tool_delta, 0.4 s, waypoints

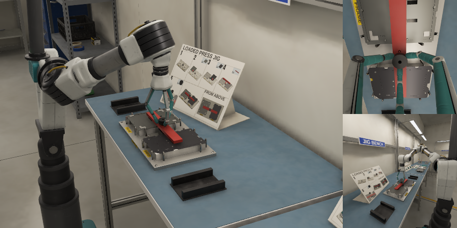R -58 762 1665, 0 100 1, 99 0 -16, 32, tips 0 -22 198, 20 11 199, -19 11 199. Base. Camera 1693, -1 40 92, 100 3 0

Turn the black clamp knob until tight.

R499500499500500540485t500514496i478491492m518487493 B500500500
